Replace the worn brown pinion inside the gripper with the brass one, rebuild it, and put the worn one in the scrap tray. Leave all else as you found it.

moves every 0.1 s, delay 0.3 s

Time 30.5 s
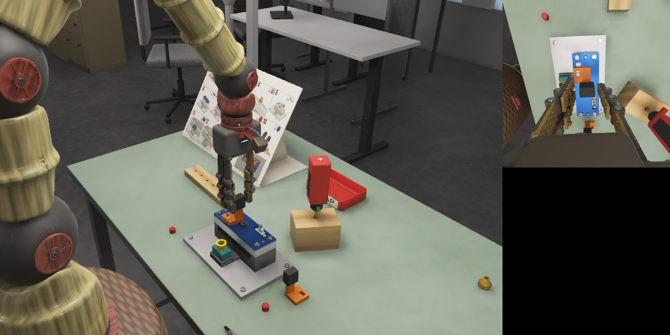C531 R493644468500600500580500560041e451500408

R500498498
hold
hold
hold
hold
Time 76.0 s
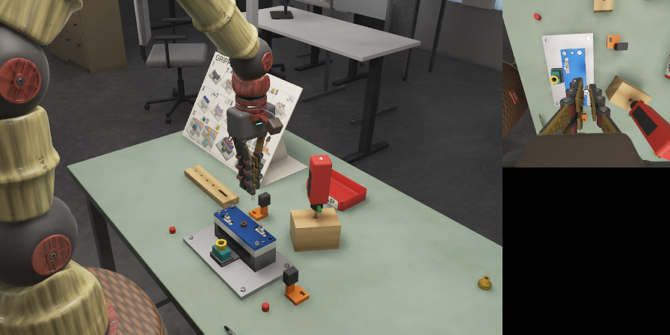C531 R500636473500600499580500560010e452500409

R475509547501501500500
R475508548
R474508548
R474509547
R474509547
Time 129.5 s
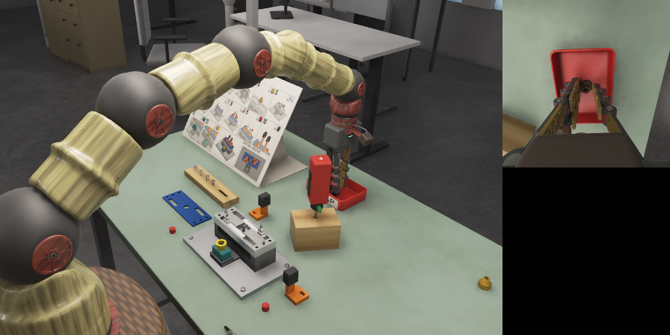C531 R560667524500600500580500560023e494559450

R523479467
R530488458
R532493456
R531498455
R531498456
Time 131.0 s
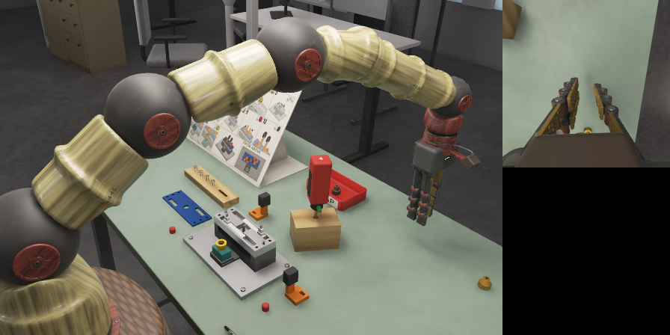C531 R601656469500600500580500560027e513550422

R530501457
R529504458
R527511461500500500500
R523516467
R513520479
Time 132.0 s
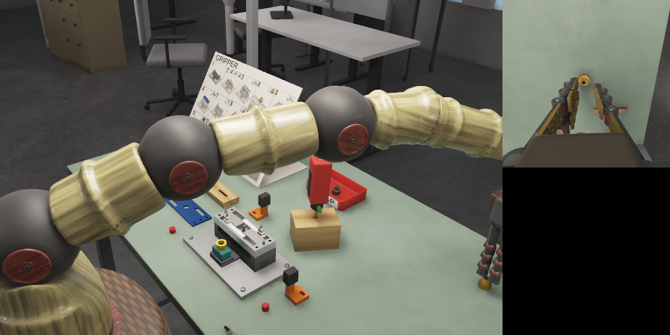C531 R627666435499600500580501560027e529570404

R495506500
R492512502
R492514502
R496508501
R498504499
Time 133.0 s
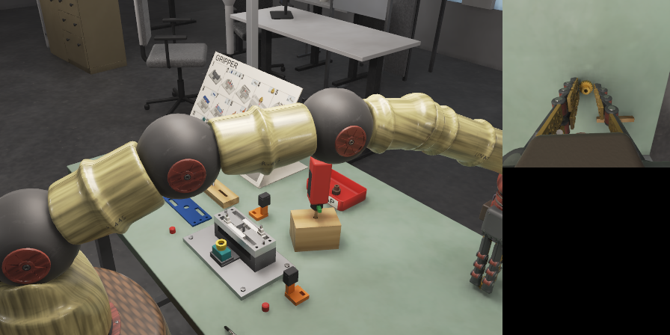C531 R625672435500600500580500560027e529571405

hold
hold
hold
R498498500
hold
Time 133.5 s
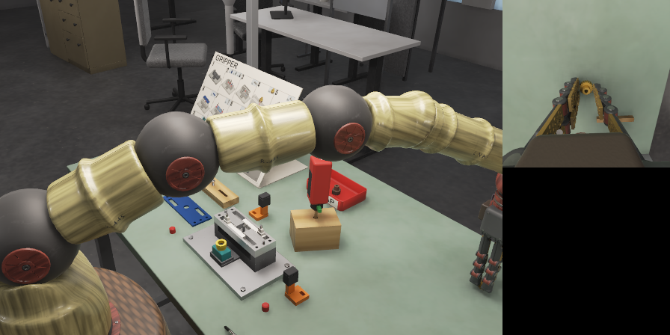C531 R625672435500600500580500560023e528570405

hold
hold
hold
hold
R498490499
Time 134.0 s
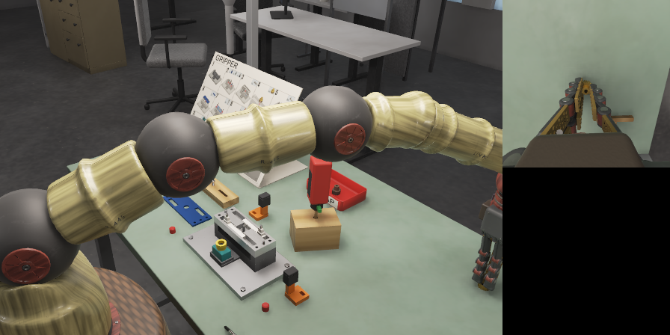C531 R625672435500600500580500560011e528570405

R498480499
R494463501
R486453503
R476448506
R466452507
R459459509
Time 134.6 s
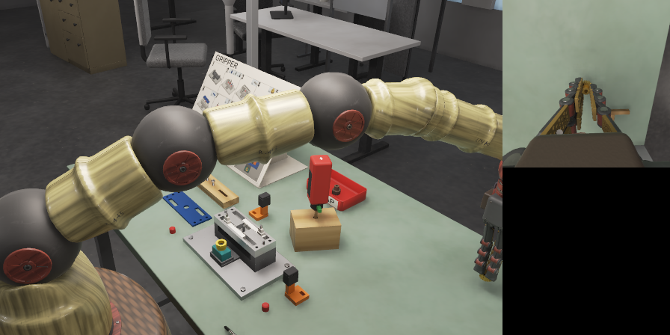C531 R624662436501600500580499560011e527565405

R455464510
R452470511
R450474512
R448477512
R447478512
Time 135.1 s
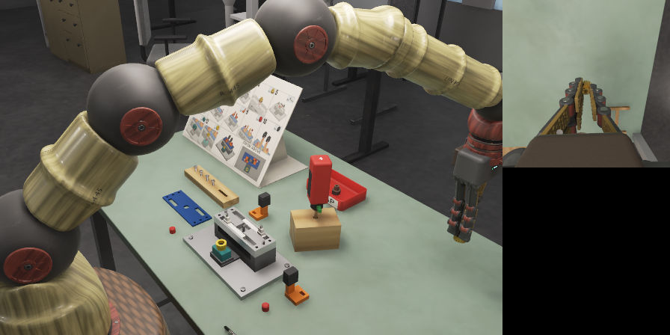C531 R605641440501600500580499559011e513538405

R447480512
R447480513
R447480513
R447480513
R447480512
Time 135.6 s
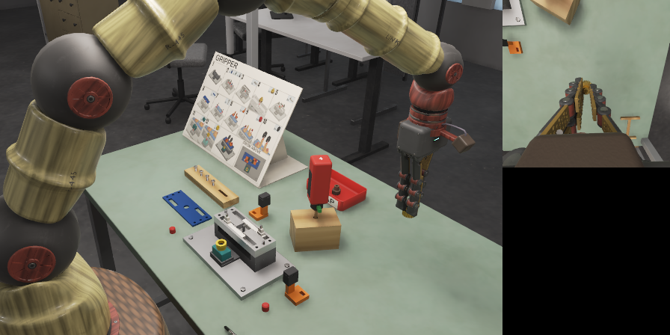C531 R578631446501600500580499559011e493518405

R447480512
R447481512
R447482513
R447483513
R446486512
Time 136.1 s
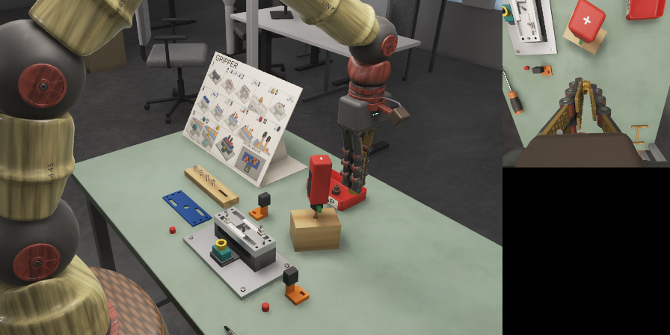C531 R551621453501600500580499559011e473505403

R446490512
R446495512
R446502512
R448511512
R453522511
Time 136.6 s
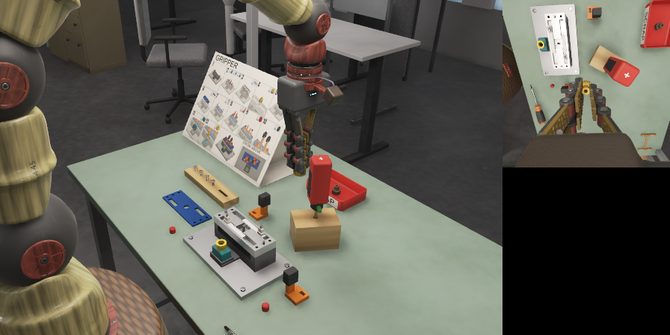C531 R523615460501600500580499559011e455497398

R460533509
R470543506
R480549503
R489549501
R495544499
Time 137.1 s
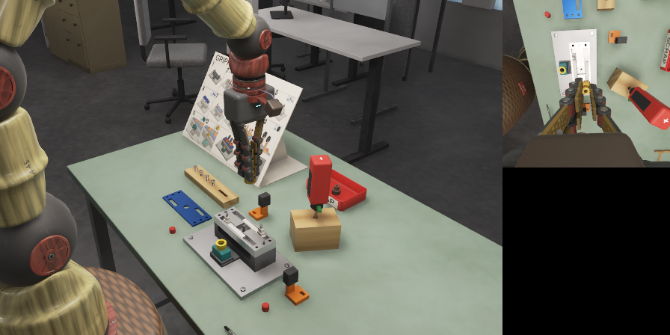C531 R498626466501600499580500559011e446496398

R498532499
R499521499
R500509499
R500502498
hold
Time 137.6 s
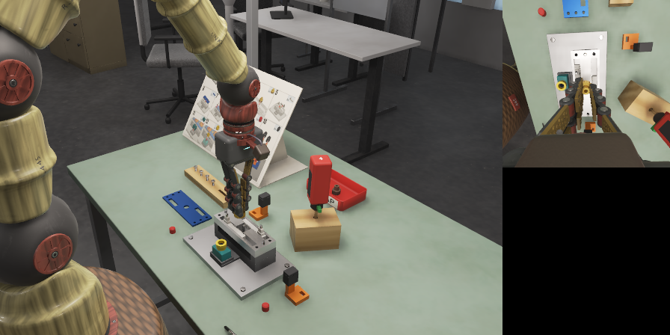C531 R494648467500600500580500559011e452503408

hold
hold
R502499497
R503499495
R503500494500499500500
R503500494
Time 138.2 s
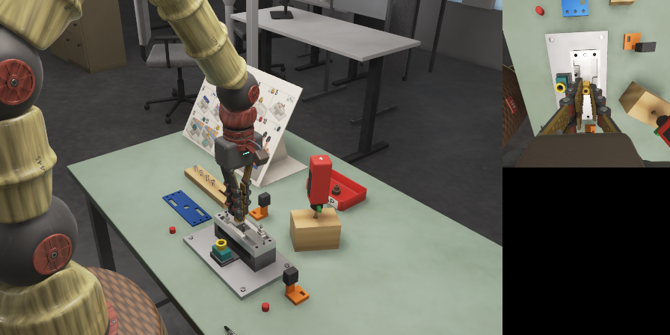C531 R494650466500600500580500559011e453504410

R504499494
R504499495
R502500496
R500502498
R500502499
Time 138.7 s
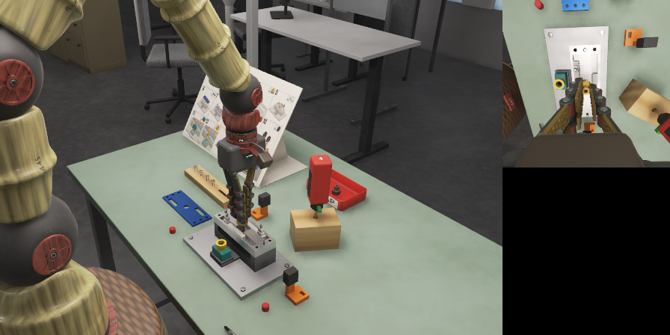C531 R496651464500600500580500560011e454504409

R500502499
R500502498
R500503498
R500503498
R500504499
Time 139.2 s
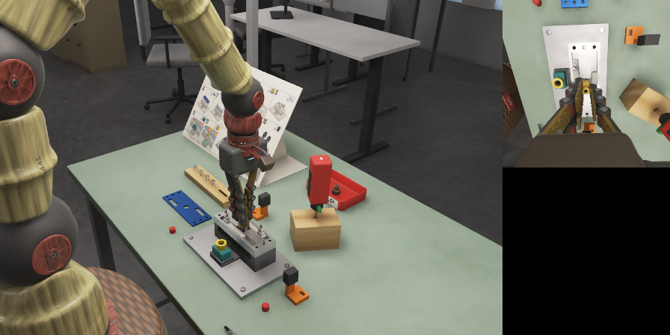C531 R497652464500600500580500560011e454504410

R500503499
R500503499
R500503498
R500503498
hold
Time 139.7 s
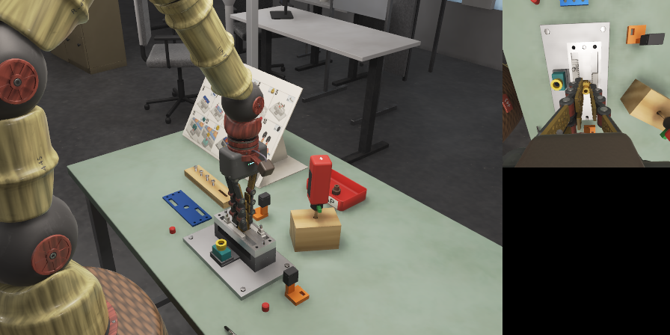C531 R497655464500600500580500560011e456506411

hold
R500499499500500500517
hold
hold
hold
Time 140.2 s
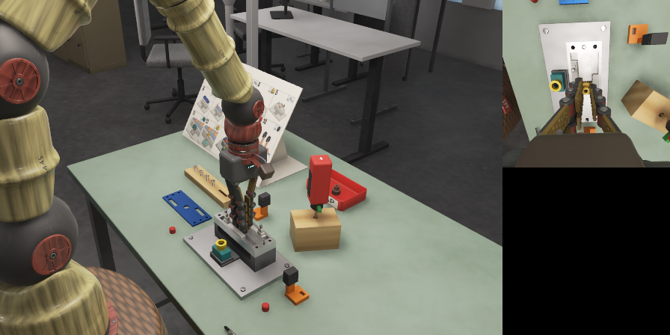C531 R497657464500600500580500560011e456506412

hold
hold
hold
hold
hold
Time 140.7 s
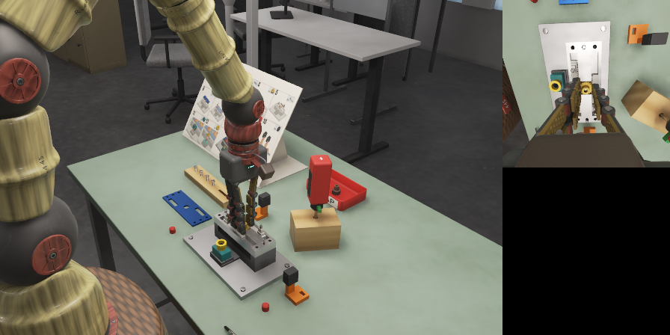C531 R497657464500600500580500560024e456506412

hold
R500490498
R500480498500500500540
R499470500500500500540
R496466502500500500540
R488471513500500500540
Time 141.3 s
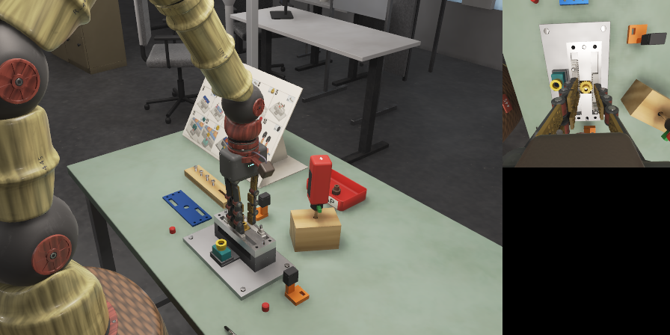C531 R497655464500600500580500560028e456506411

R478480524500500500540
R470494534500500500539
R466504538
R465511538500500501500
R465513538
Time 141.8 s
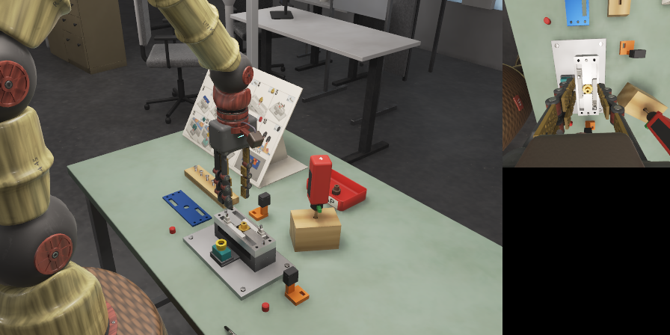C531 R490642471501600500580500560045e449501407

R465515537
R465516537
R467520536
R469524534
R473532529
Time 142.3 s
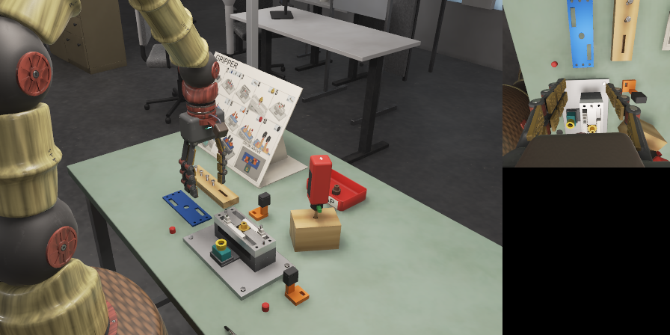C531 R472648492501600499580500560072e445506420

R478536523
R487533512
R495523503
R500511498
hold
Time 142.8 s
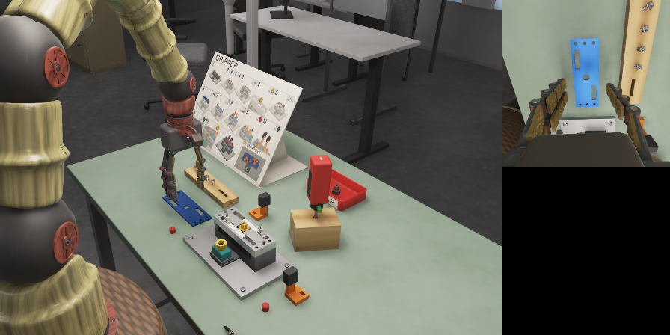C531 R458664508500600499580501560072e441516437

R500499499
hold
hold
hold
R500505499
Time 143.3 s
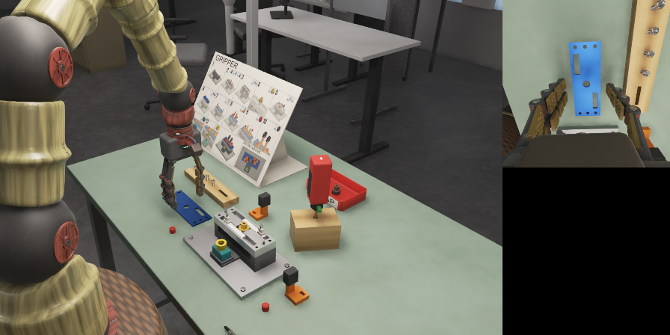C531 R458669508500600500580500560072e442520441

R500512498
R499514498
R500510499
R500505499
hold
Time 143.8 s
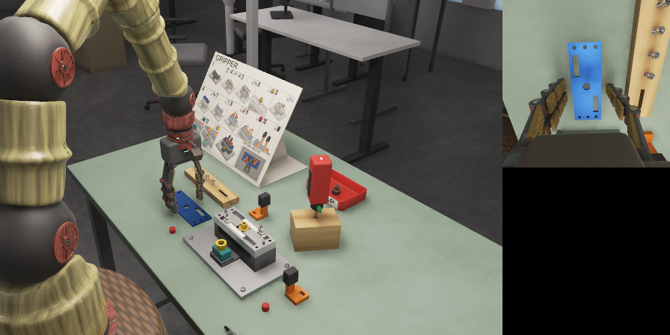C531 R457673508500600500580500560072e442523443

hold
R500498498500500500478
hold
hold
hold
hold
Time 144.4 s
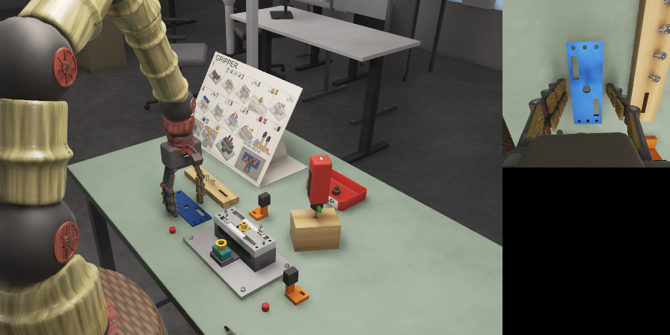C531 R457675508500600499580500560072e442524444

hold
hold
hold
hold
R499499499500500500490
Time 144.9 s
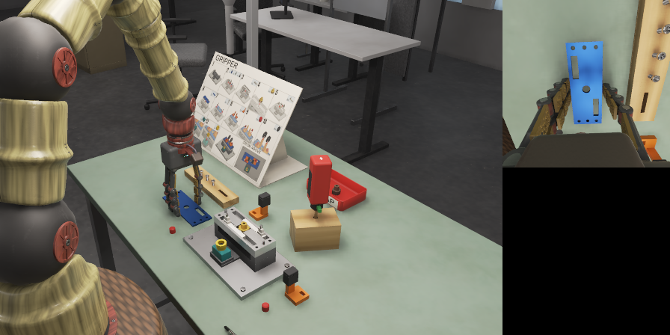C531 R458675508500600500580500560058e442524444

hold
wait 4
R500489499
R500479499
R501468499
R501464496
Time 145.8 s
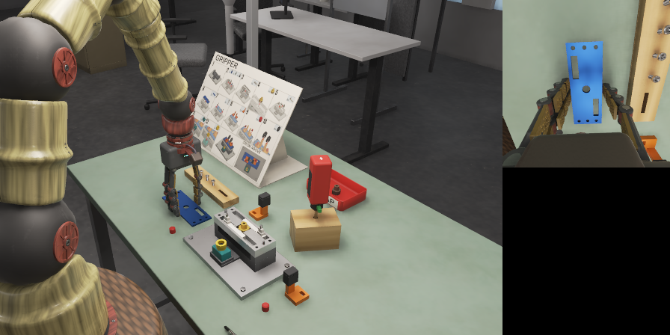C531 R457675508500600500580500560057e442524444

R506458492
R513457485
R522462475
R530469466
R534476460
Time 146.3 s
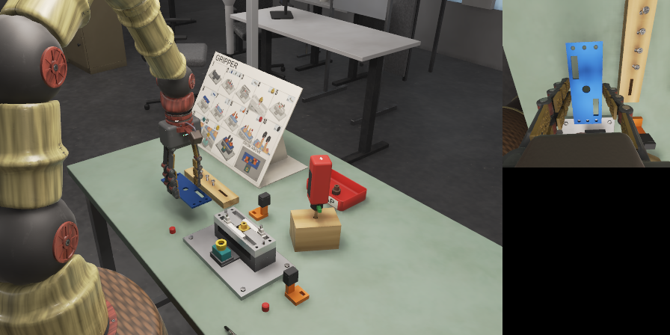C531 R459657506500600500580500560057e441515436

R536481458
R536485458
R536487458
R537489457
R537493457
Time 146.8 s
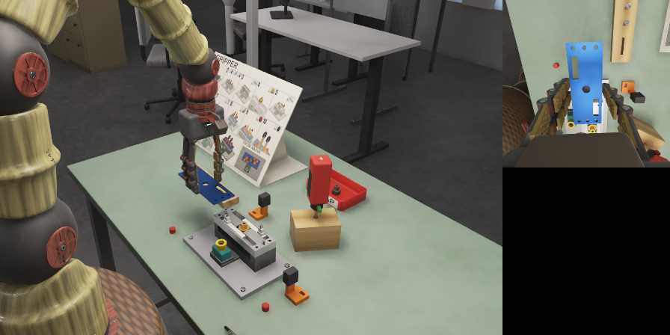C531 R475645488499600501580500560057e444505419

R533503460
R528513466
R517520479
R507520491
R501512498
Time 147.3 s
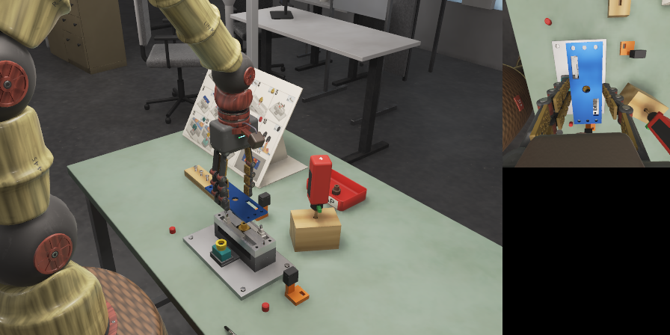C531 R493643467499600500580500560057e449501406

R500503499
R500498498
hold
hold
hold
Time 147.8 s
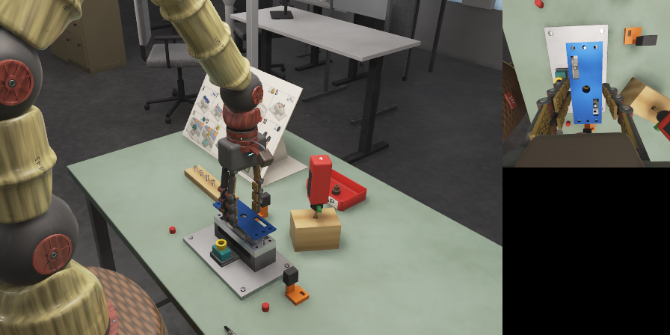C531 R496650464500600499580500560057e453503408

hold
R501499499
hold
hold
hold
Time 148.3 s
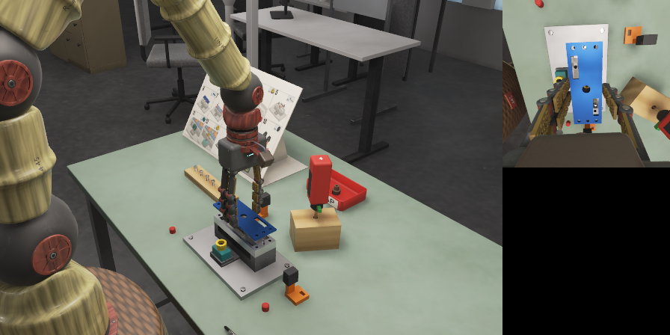C531 R496650464500600499580500560057e453503408

R499499499
R499501499
R500504499501501500500
R500504498
R500504498
R500503498
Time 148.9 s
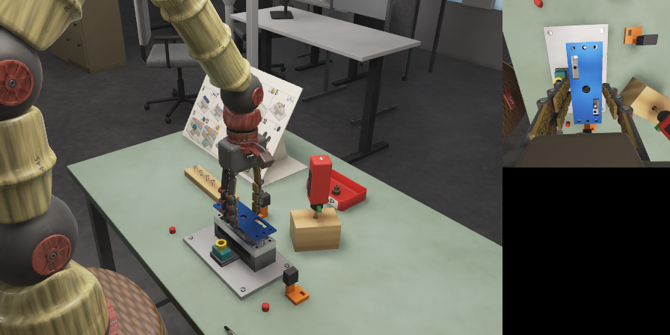C531 R496651464500600500580500560057e453504409

R500503499
R500502499
R500503499
R500503499
R499504498
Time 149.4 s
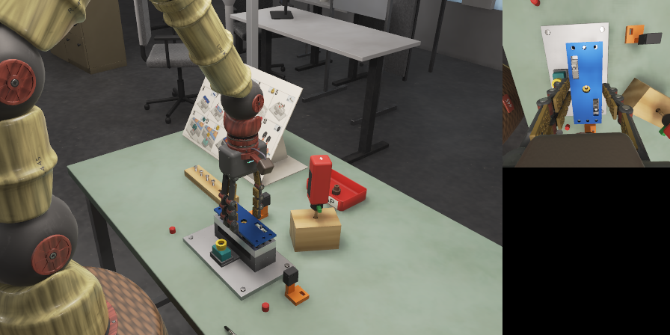C531 R497654464500600500581500559057e455505410

R500504498
R500504498
hold
R500498499
hold
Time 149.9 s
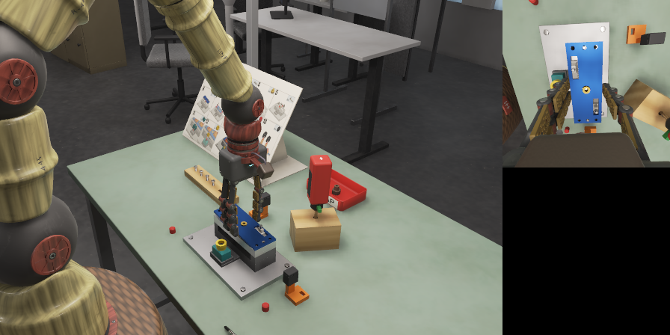C531 R497656464500600501581500559058e456506411

hold
hold
hold
hold
hold
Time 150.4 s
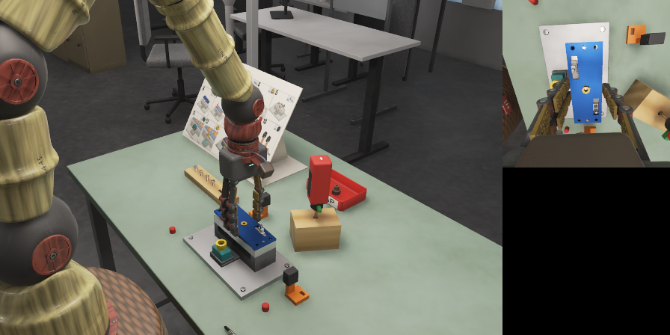C531 R497656464500600500581500559057e456506411

R500499498
R499499498
R499500498
hold
R500500498
R501501499
hold
R501501499
hold
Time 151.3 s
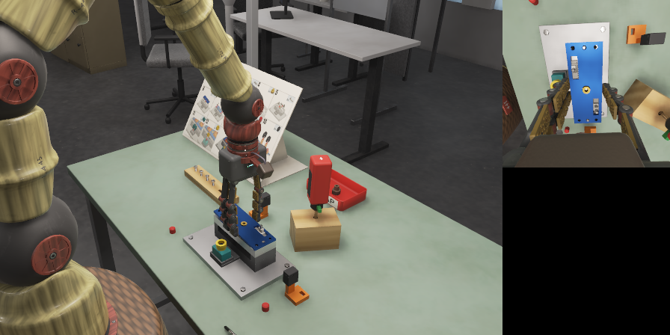C531 R496656464500600501581500559057e456506411

R500502498
hold
R500503498
hold
R500498499
hold
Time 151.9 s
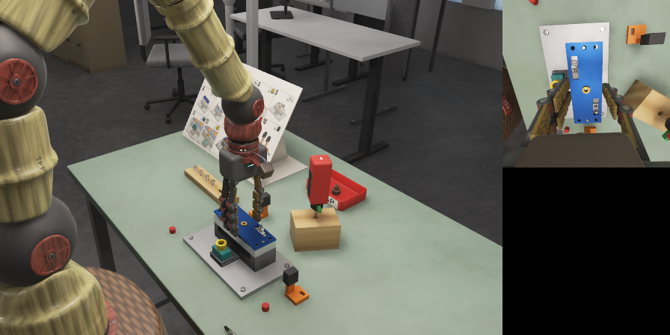C531 R497656464500600500581500559057e456506411

hold
hold
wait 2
R500499498
R501499499
hold
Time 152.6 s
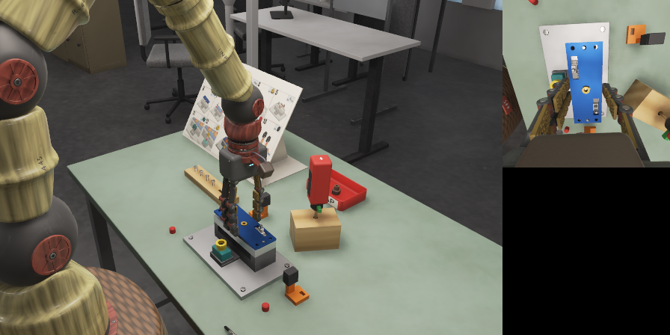C531 R497656464500600500581500559057e456506411

R501500499
hold
R500500498
R499501498
hold
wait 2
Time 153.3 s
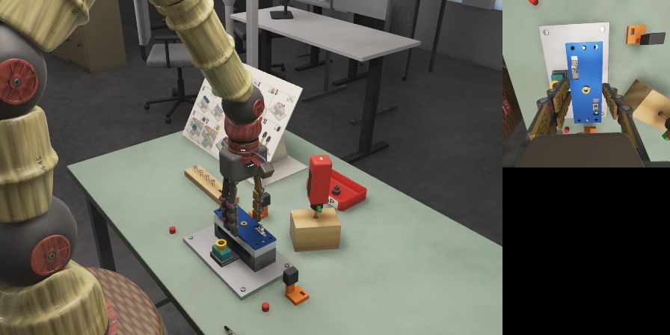C531 R497656464500600501581500559057e456506411

R500502498
hold
R500503498
hold
R500498499
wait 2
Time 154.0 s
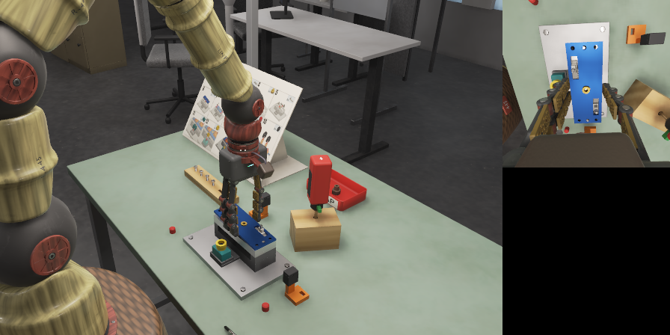C531 R497656464500600500581500559057e456506411

hold
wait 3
R500496498
R500494498
hold
hold
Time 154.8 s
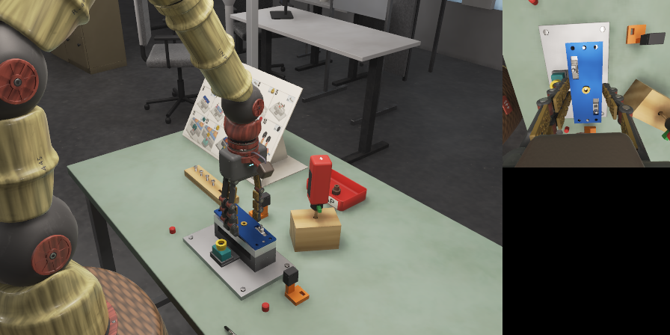C531 R497656464500600500581500559057e456506411

R500500498
R500503498
R500504498
R500504499
hold
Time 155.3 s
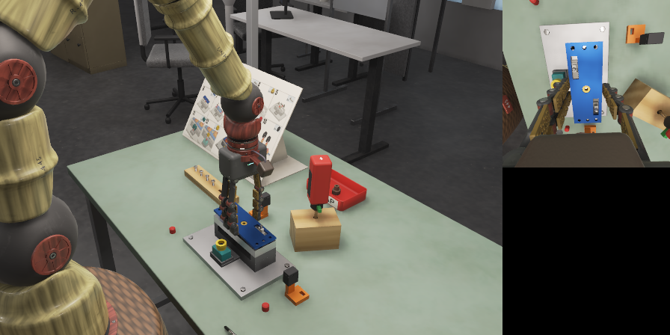C531 R497655464500600500581500559057e455506411

R500501498500500501500
hold
hold
R500498499500500500500
hold
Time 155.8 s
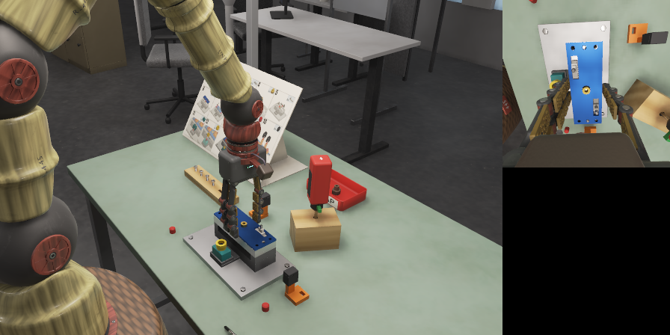C531 R497657464500600500581500559058e456506412

hold
hold
R500499498500500500514
R500499498500500500512
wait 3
R500498499
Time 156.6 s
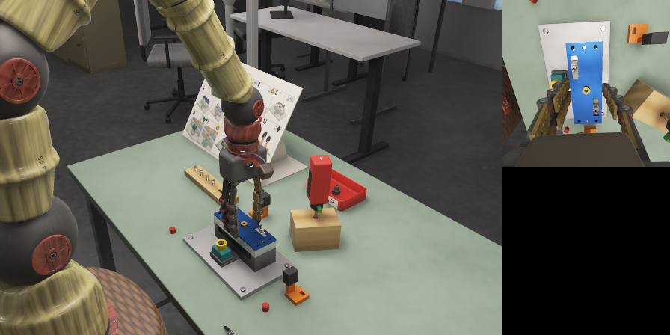C531 R497657464500600500580500559057e456506412

hold
hold
hold
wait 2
R499498498
R499498498501500500500
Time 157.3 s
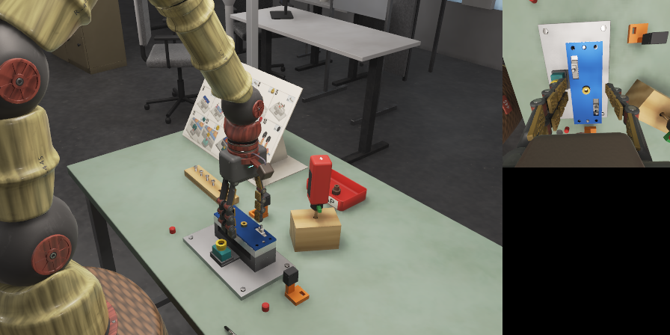C531 R497657464500600499580500559070e456506412

hold
hold
hold
R500489499
R500479499500500500460
R500470501
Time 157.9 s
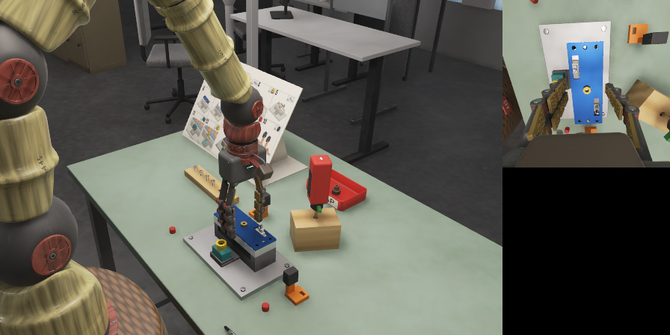C531 R496657464500600500580500559070e456506412

R497468506
R492475522
R487486538
R483499549
R482505553
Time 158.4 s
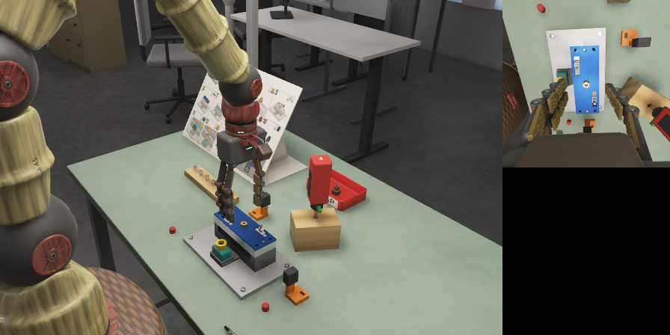C531 R495644468501600501581499559066e451501407

R481508552
R481509550
R481509550
R482510551
R482511552501501500500
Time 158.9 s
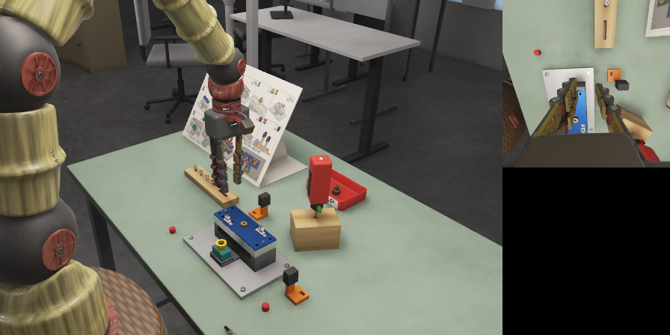C531 R487646492500600499580500559030e451507421

R482514551
R483519548
R485525541
R490526525
R496521510
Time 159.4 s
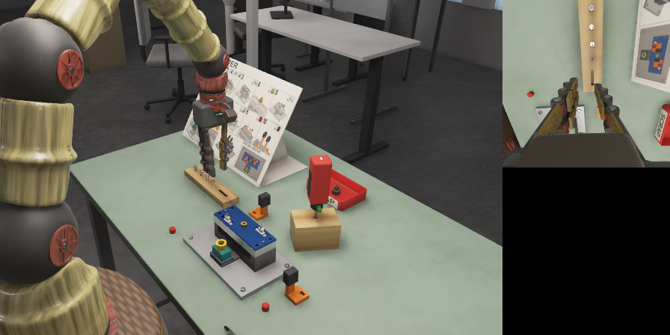C531 R477653520500600498581501559030e449518440

R500511500
hold
hold
hold
R499504499
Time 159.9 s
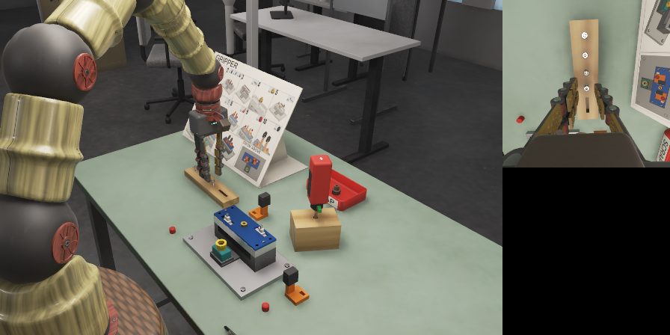C531 R473663529500600499581500559030e449528451

R499508500501500500500
R499509499
R500506499
R500503498
hold
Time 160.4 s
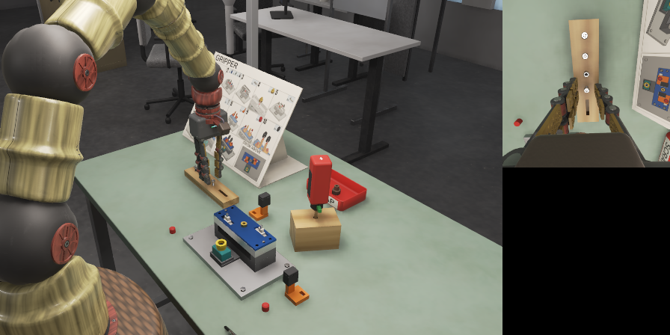C531 R473666530500600500581500559030e449529451

hold
R500498499500500500478
hold
hold
hold
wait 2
